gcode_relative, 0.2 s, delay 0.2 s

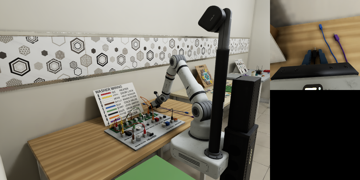R 678 -206 835, 77 -5 -64, -7 -100 0, 26. Base. Camera -384 958 1415, 72 -65 -25, -68 -73 -3

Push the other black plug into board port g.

G91 G1 X-0.2 Y0.3 Z-0.3 A0.0 B0.0 C0.0 S0.0
